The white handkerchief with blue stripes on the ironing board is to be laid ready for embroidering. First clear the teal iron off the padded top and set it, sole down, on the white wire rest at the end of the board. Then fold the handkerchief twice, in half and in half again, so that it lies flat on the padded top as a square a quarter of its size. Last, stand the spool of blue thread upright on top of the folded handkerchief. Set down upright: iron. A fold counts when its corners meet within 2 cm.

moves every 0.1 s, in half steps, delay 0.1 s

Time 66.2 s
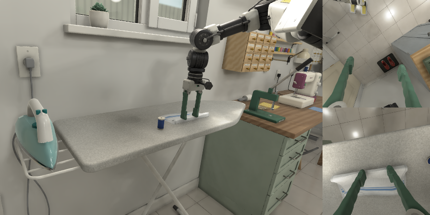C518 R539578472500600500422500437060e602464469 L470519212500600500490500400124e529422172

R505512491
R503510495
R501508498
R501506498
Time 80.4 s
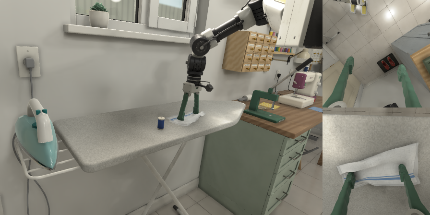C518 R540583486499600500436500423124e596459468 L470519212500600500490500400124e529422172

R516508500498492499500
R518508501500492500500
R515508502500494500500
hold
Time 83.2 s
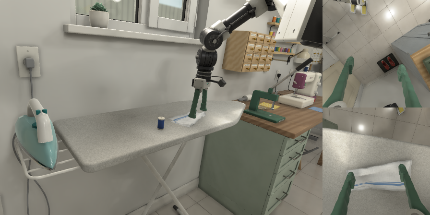C518 R550576480500600500448500415124e601445464 L470519212500600500491500400124e529422172

R516524512
R507522504
R502516501
R500512500
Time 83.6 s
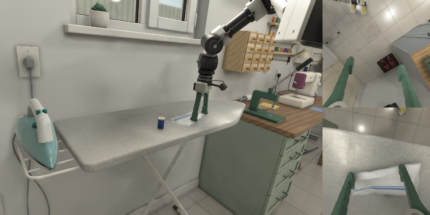C518 R553581482500600499448500415124e601448465 L470519212500600500490500400124e529422172

hold
hold
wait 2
R500502500
R500504500
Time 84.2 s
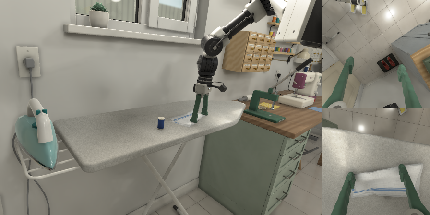C518 R553582482500600499448500415124e600449465 L470519212500600500490500400124e529422172

R500506500
R500508500
R500508500
R500508500
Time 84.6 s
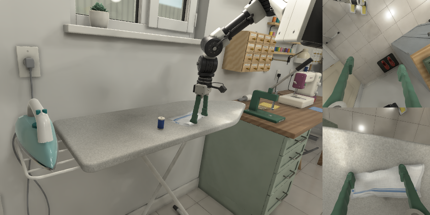C518 R553583482500600500448500415124e600450466 L470519212500600500490500400124e529422172

R501508498500500500500
R505508499500498500500
R511508497500496500500
R520508493500492500500
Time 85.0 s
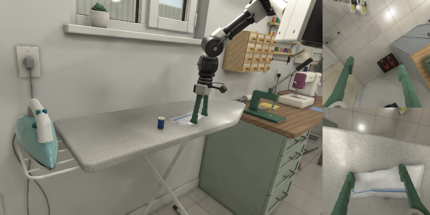C518 R553583482500600500448500415124e600449465 L470519212500600500490500400124e529422172

R528508496500488500500
R529508498501486498500
R528508500499484497500
R529508503499482497500
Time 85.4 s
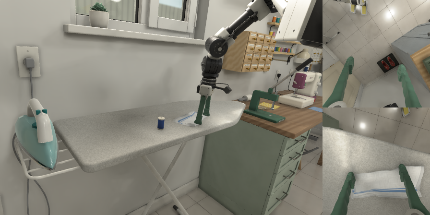C518 R556583482499600501455500411124e602447464 L470519212500600500491500400124e529422172

R527508504501482498500
R526508506501482498500
R525508508499482497500
R525508508499482497500
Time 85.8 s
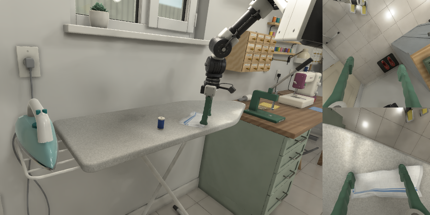C518 R561583482499600500466500406124e602444463 L470519212500600500490500400124e529422172

R523508509501482498500
R519506507501486498500
R516506505501492498500
hold
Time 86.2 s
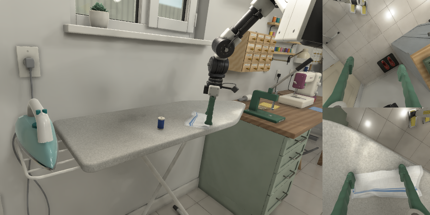C518 R564583484499600500478500402124e602442463 L470519212500600500490500400124e529422172

hold
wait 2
R507508504501496498500
R510508506501492498500
R515506511501486498500
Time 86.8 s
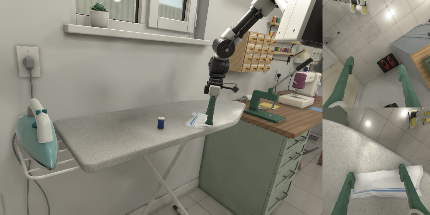C518 R565583484499600500480500402124e603442462 L470519212500600500490500400124e529422172

R520508517501480498500
R521508519501476498500
R524508519501476498500
R523508520501476498500
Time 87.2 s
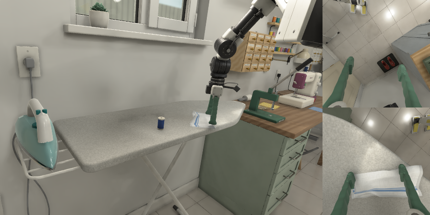C518 R567583486499600500490500400124e602441462 L470519212500600500490500400124e529422172

R523508525501474498500
R520508525501474498500
R521508524501476498500
R520508525501476498500
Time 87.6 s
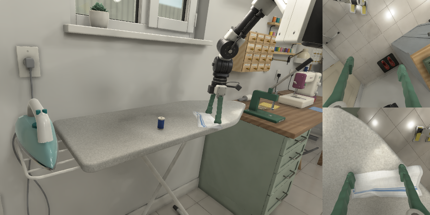C518 R571583490499600500511500401124e602441462 L470519212500600500490500400124e529422172

R518508524501474498500
R516508523501474498500
R517508522500476500500
R517508522500476500500
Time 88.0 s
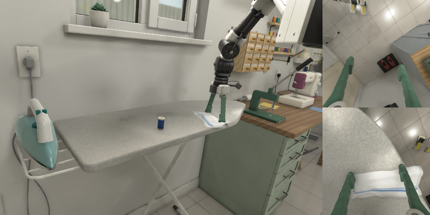C518 R575583495500600500529500404124e601441462 L470519212500600500490500400124e529422172

R516508523501476498500
R516508521501476498500
R516508521501476498500
R516508521501474498500
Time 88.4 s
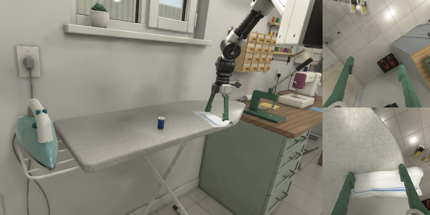C518 R577583499500600500545500411124e600441462 L470519212500600500490500400124e529422172

R516508521500474500500
R516508521500476500500
R517508519501476498500
R515508518503478499500
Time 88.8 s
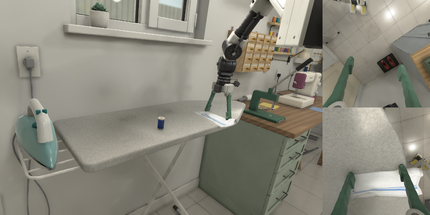C518 R580583502499600500560500420124e599441462 L470519212500600500490500400124e529422172

R515508514501484498500
R513508510501490498500
hold
R504508505500498500500
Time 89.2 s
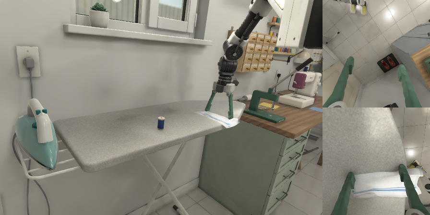C518 R582583505500600500570500428124e598442463 L470519212500600500490500400124e529422172

hold
R503508502
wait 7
R503504502
R502500501
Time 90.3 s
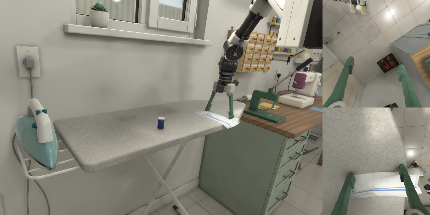C518 R582583505500600500570500429124e598442463 L470519212500600500490500400124e529422172

R500490500
R498478499500500500497
R499464497500504500500
R499458495500510500486
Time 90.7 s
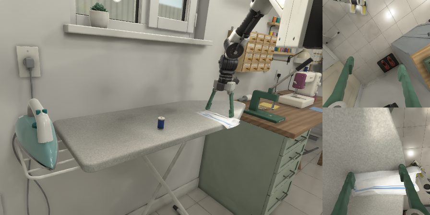C518 R582581505500600500570500429124e598440462 L470519212500600500490500400124e529422172

R498466487500528500500
R497482482500546500482
R496494475500560500500
R496498475500566500479
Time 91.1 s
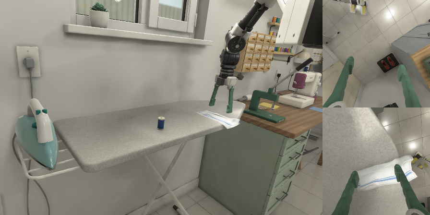C518 R582574502499600501550501413097e600434459 L470519212500600500490500400124e529422172

R495498474500566500500
R496498472500566500478
R496498472498568499500
R495500474498568499478
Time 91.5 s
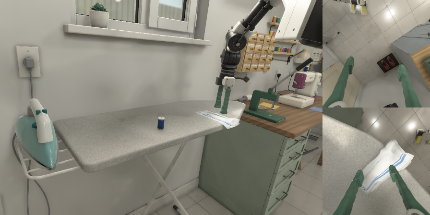C518 R581573496500600501501501400068e606433458 L470519212500600500490500400124e529422172

R496502472499568502500
R496500472500568500479
R496498472500568500500
R495498474500564500486e513500498
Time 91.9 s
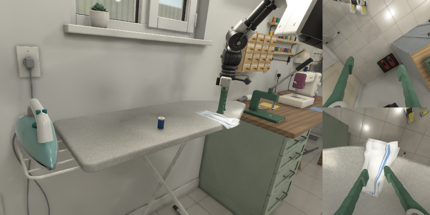C518 R580573490500600501452501412039e611434457 L470519212500600500490500400124e529422172

R496500479499552502500e510500499
R497500485499538502500
R498500492498522499500
R499500497
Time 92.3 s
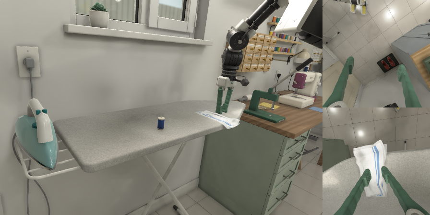C518 R579573486499600501425500434030e614434456 L470519212500600500491500400124e529422172

R500500500500500500500
hold
R500500500
hold
R499500502500500500503
